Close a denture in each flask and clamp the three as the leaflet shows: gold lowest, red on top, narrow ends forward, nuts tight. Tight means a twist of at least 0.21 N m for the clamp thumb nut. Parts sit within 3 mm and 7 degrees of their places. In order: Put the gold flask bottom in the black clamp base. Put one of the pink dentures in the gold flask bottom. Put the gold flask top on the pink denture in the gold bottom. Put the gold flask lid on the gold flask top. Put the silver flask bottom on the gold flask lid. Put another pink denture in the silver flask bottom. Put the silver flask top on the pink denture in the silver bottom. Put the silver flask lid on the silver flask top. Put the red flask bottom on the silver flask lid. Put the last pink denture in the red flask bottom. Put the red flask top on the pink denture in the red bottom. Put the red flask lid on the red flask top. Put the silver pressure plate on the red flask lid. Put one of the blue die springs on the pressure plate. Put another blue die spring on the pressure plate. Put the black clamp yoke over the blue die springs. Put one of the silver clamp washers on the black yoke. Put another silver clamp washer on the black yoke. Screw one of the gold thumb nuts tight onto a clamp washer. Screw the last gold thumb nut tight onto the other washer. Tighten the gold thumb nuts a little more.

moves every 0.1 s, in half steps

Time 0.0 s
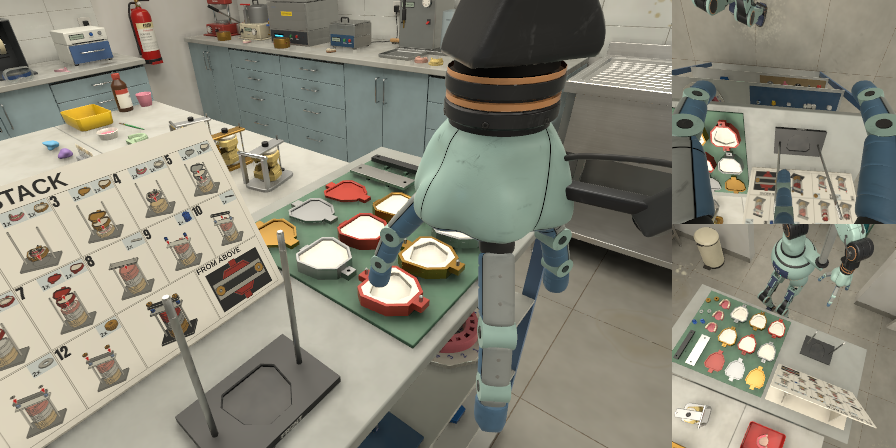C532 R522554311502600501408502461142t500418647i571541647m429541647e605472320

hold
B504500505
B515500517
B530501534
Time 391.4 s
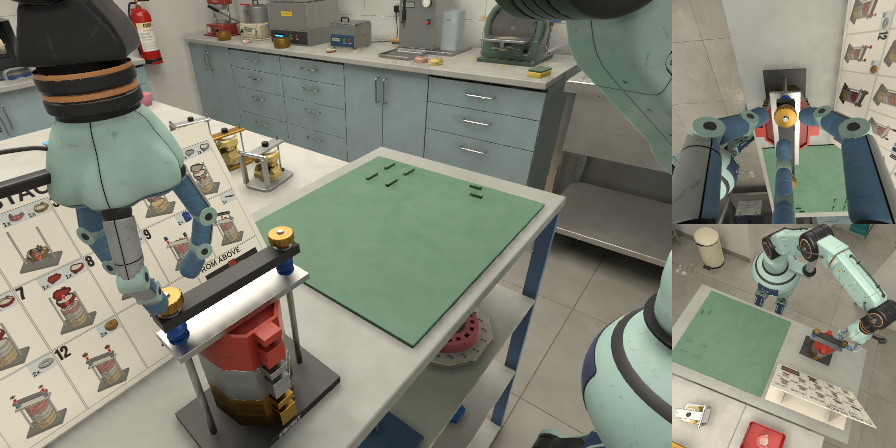C532 R458554323500600500473500596038t500473647i523513647m477513647e542497342

R502492500500480500500
R502496500500486500500
hold
hold
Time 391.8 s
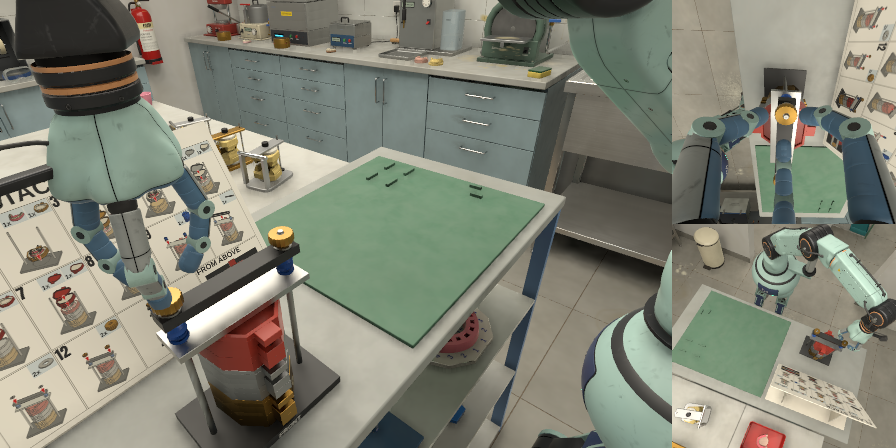C532 R458553323500600500465500594038t500473647i523513647m477513647e543496342

R498510502
R496518503
R496524501
R498528500
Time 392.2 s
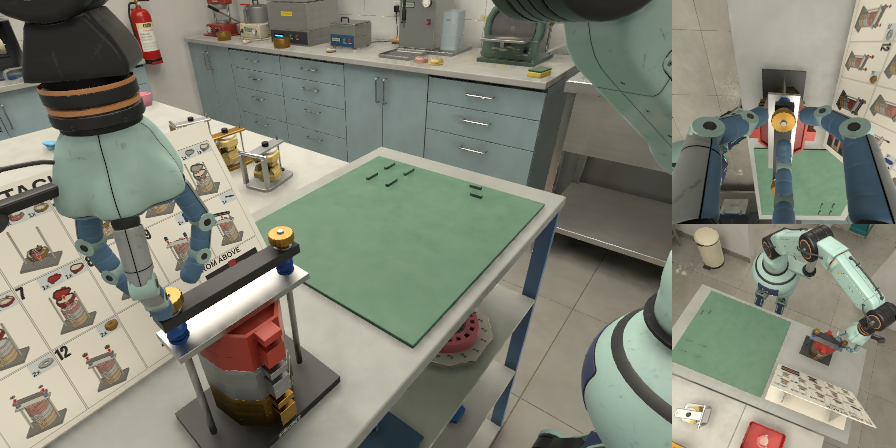C532 R457557323500600500466500594038t500473647i523514647m477513647e542497342

R500524500
R500516500
hold
hold
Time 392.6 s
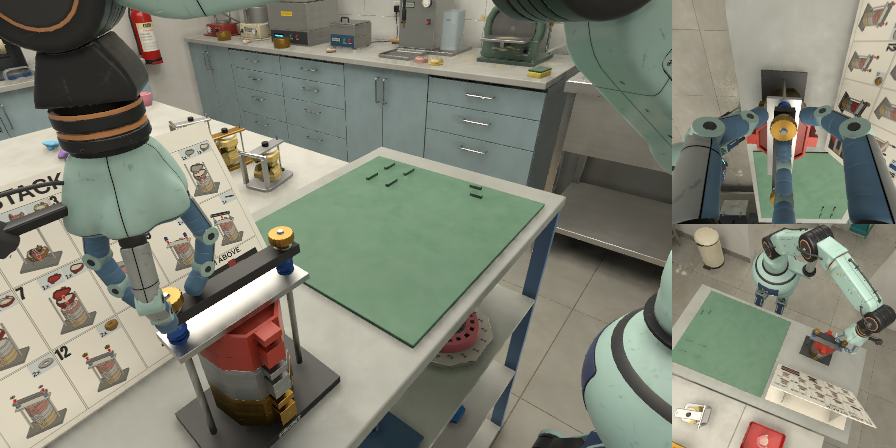C532 R457560323500600500466500594038t500473647i523514647m477513647e542497342

hold
Rt500505500i495497500m505497500
R502500500
Rt500505500i495497500m505497500
Rt500505500i495497500m505497500
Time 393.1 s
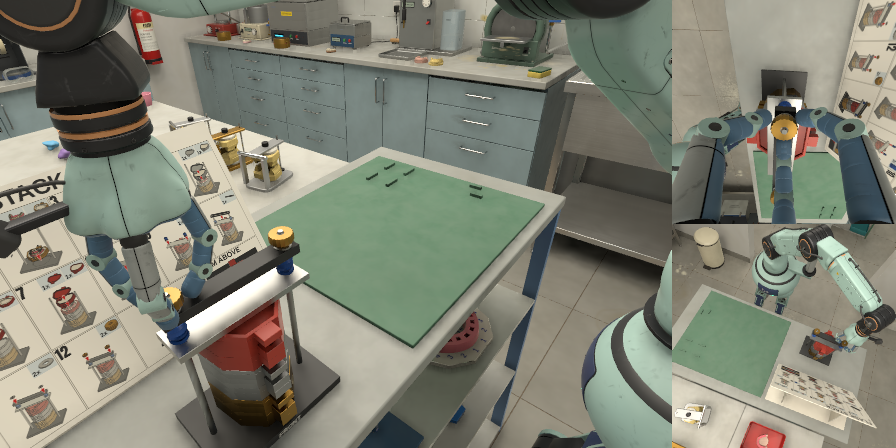C532 R458560323500600500466500594029t500477647i519511647m481511647e542496342

Rt500505500i499499500m505497500
R500500500500502500500t500501500m505497500
R500500500500506500500t500505498i492495497m507496497
R500500500500510500500t500511494i483490491m515492491
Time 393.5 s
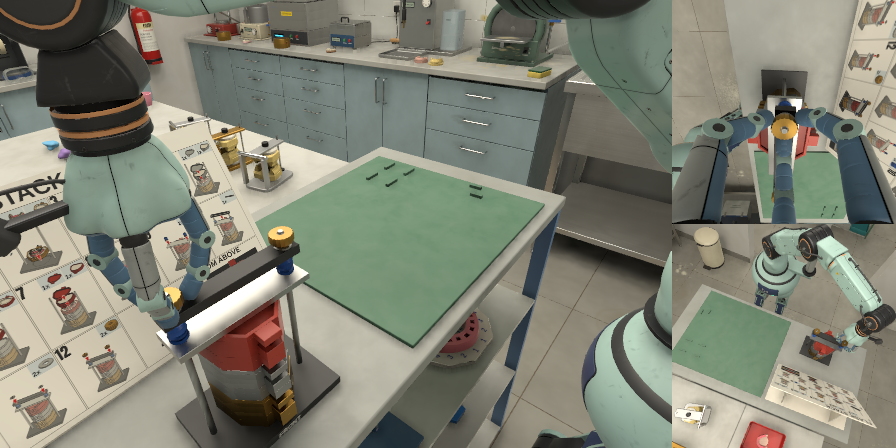C532 R458560323500600500467500595026t500479647i519511648m483510648e542496342

R500502500500514500500t500515493i479489489m518490489
R500500500500514500500
R500500500500516500500i481490490
R500500500500516500500t500515493i478489488m518488489
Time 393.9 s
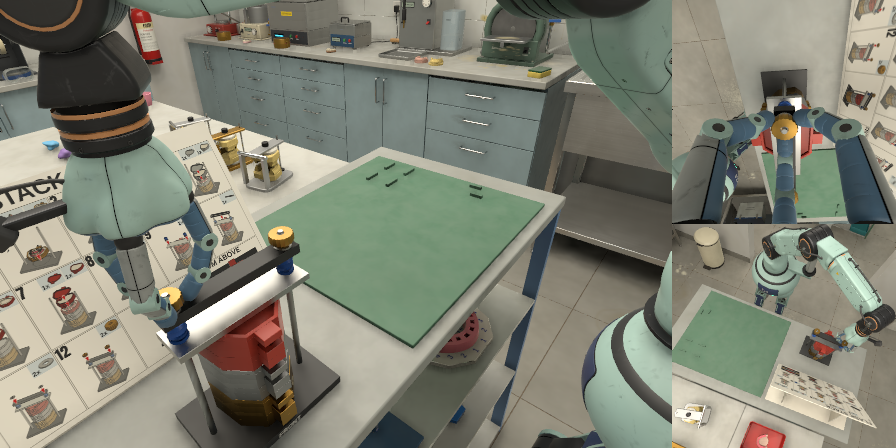C532 R458560323500600500476500597023t500480646i518509647m485510647e543496342

R500500500500514500500t500517492i476488486m519486487
R498500500500514500500t500519490i473488484m521484485
R498500500500510500500
R500500500500506500500m520483485
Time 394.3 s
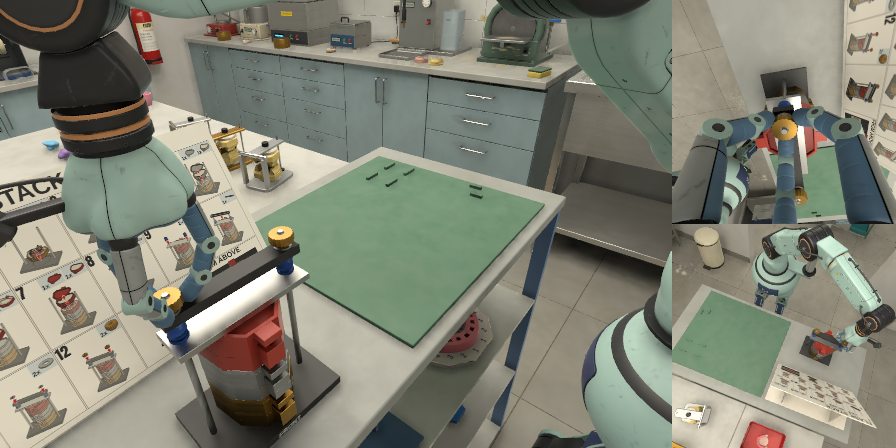C532 R458560323500600500487500599023t500480646i519508647m486511646e543496342

R500500500500504500500i473490484m520482485
R500500500500504498500
R500500500500504498500
R500500500500504500500
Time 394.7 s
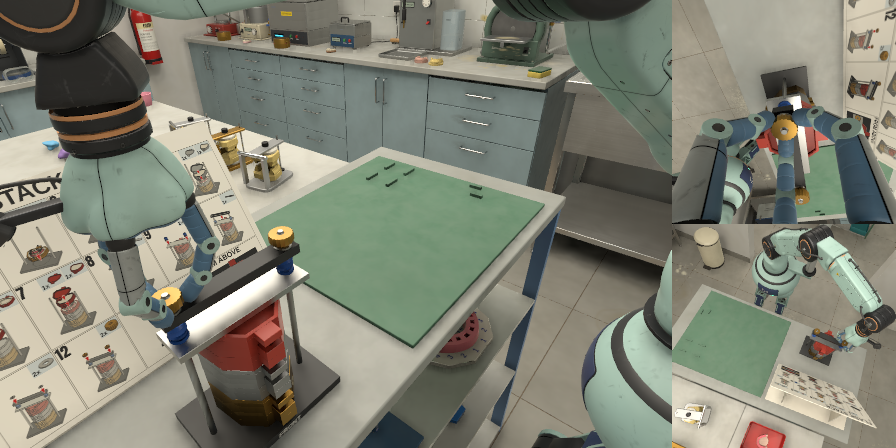C532 R458560323501600500489500599022t500480646i518508646m486511646e542497342

Ri472491485m519481485
hold
hold
R500498500500510500500i472492485m519480485
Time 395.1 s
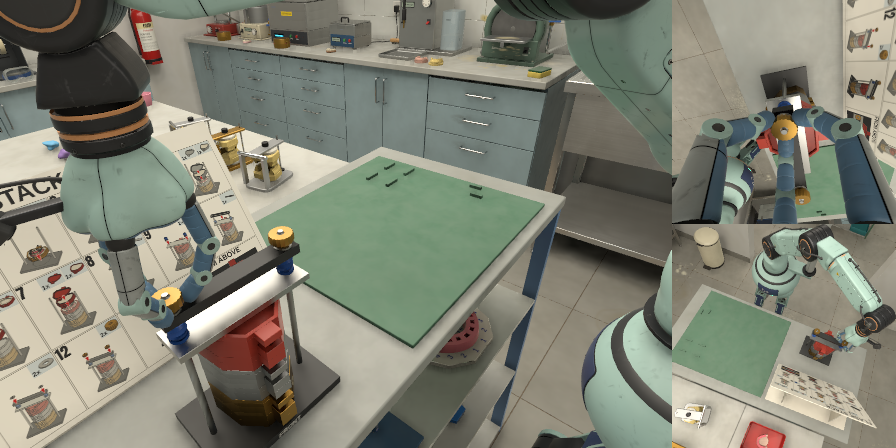C532 R458560323500600500491500600022t500480646i518508647m486511646e542497342

R500498500500516500500
R500498500500512500500
Rt501519491i471493485m518478485
hold
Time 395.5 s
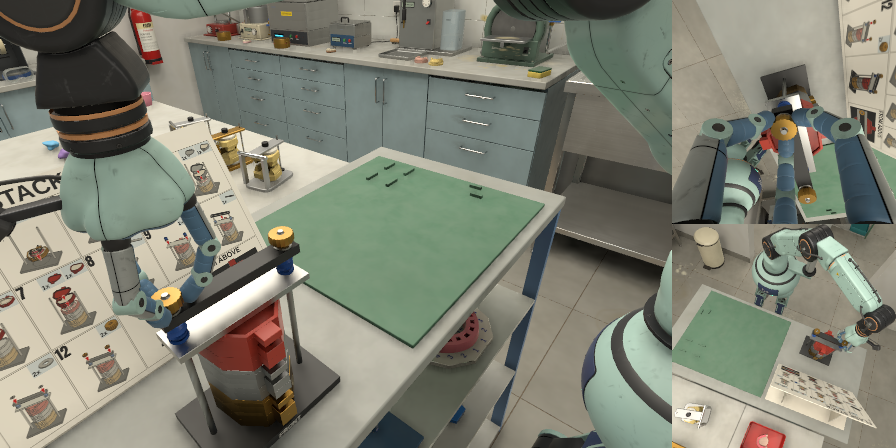C532 R458560323500600500497500600022t500480646i518508647m486511646e542497342

hold
R500500500500510500500
R500500500500516500500t501519490i471495484m518477484
R500498500500512500500
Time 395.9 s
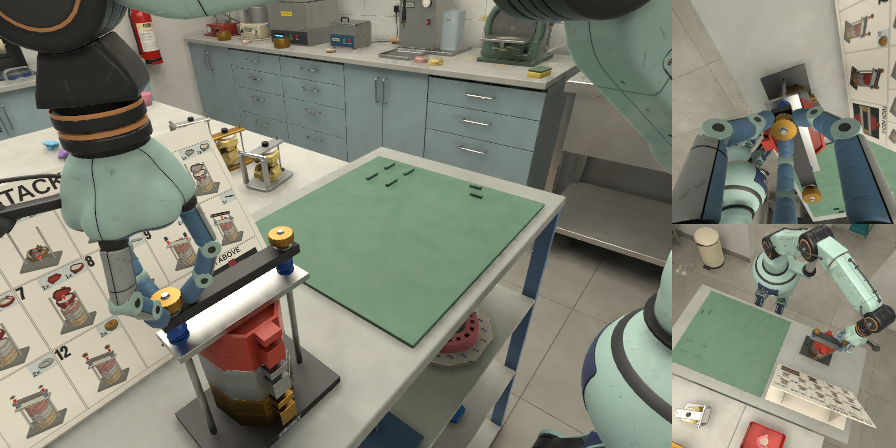C532 R458560323500600500503500600022t500480646i518507646m485511646e542497342

hold
Rt501519490m517476484
hold
Rt501519491i471496485m517476484
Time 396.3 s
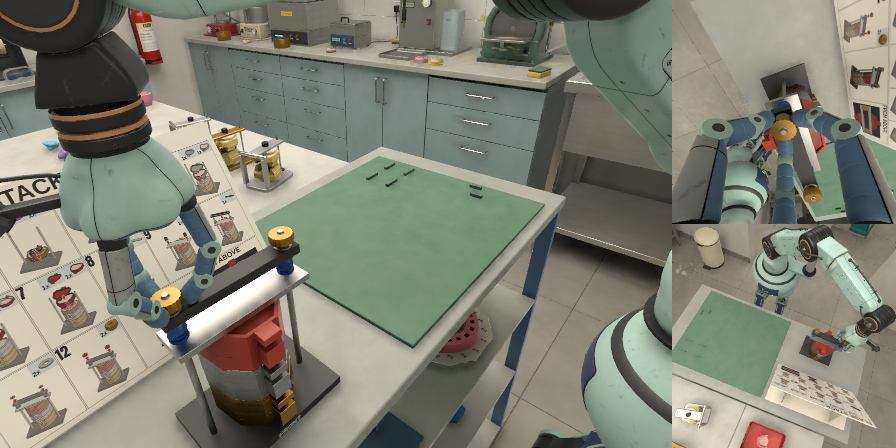C532 R457560323500600500504500600022t500480646i517508646m485510647e542497342

R500498500500510500500
R500498500500516500500
R502498500500512500500
hold
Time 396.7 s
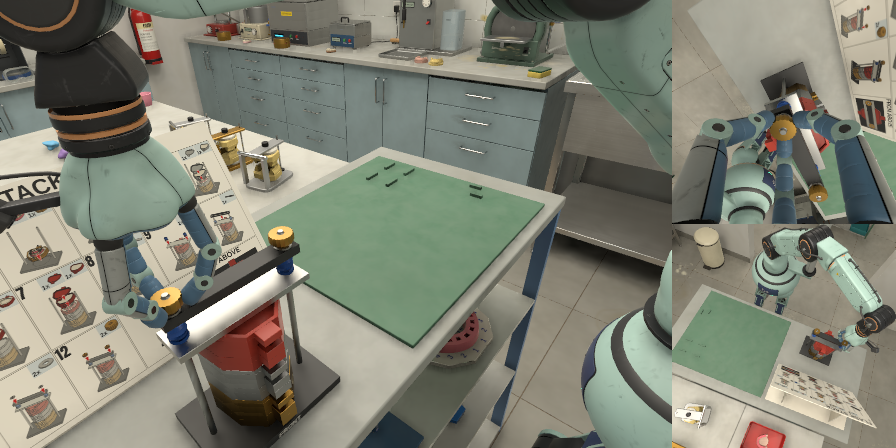C532 R457560323500600500511500599022t500480646i516509646m484510647e542497342

hold
R500498500500510500500
R500498500500516500500t501520490i473494485m518476483
R500498500500512500500
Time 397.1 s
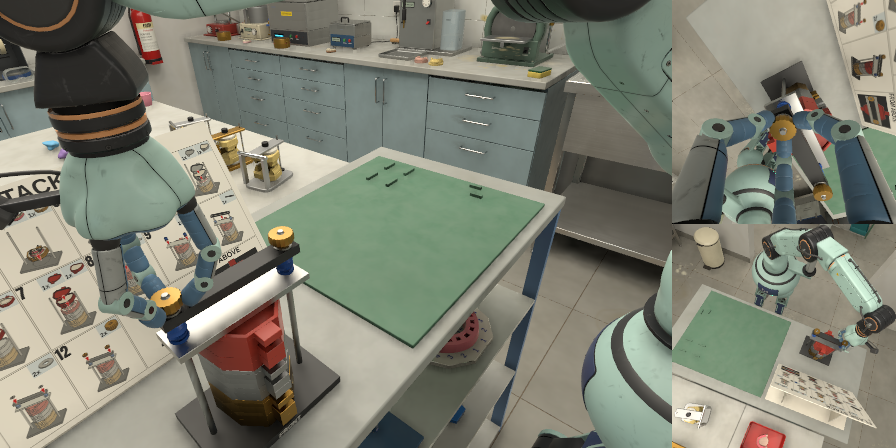C532 R457560323500600500516500599022t500480646i516510646m484510647e542497342

hold
hold
Rt501515493i480495490m518484488
R502496498t500505498i493498497m505493497
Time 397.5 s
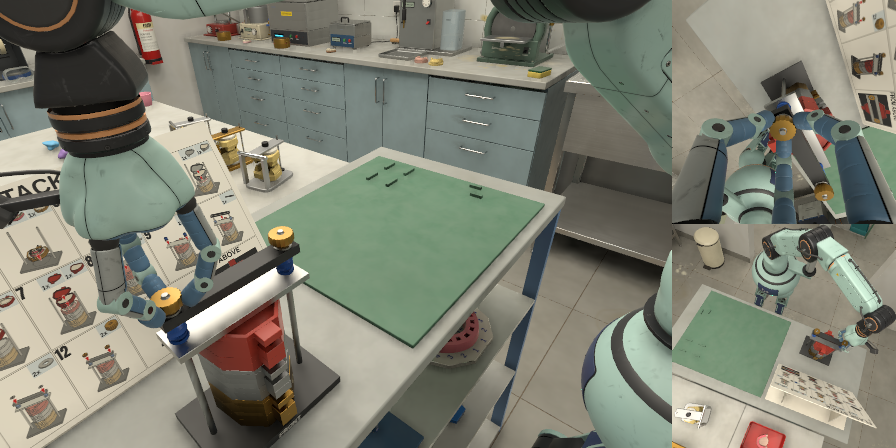C532 R457560323500600500518500598023t500480646i516510646m483510647e542497342

R500494498t500499500i501500500m499500500
R500492500t500497500i502501500m497501500
R500486500t500495500i504502500m496502500
R502478500t500483500i515509500m485508499
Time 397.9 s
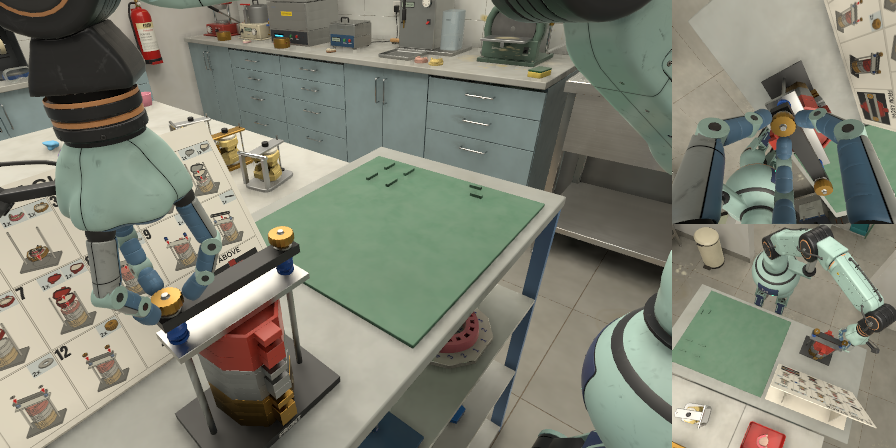C532 R457558323500600500518500598031t500476647i519512647m480512647e542497342

R502464502t500477500i522512500m479512499
R505448505t500482500i518510500m483510500
R516440514m490506500
R531440528
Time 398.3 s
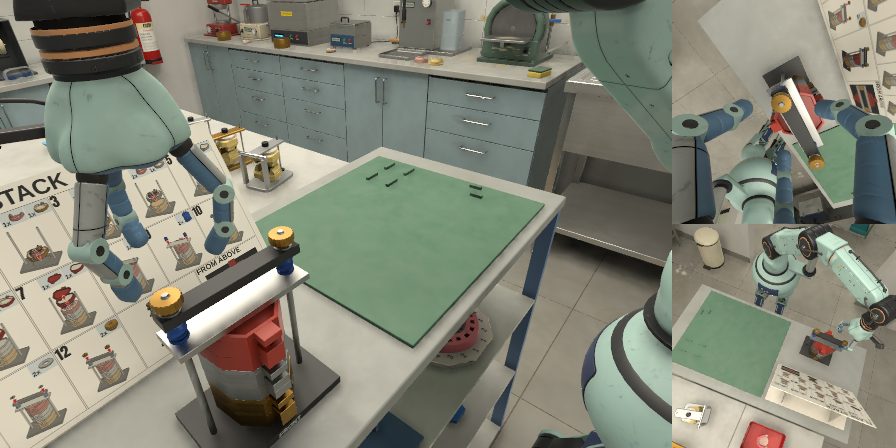C532 R459548325500600500518500598072t500455647i538522647m462522647e544495343

R543450540
R551464547
R554472549
R557474547
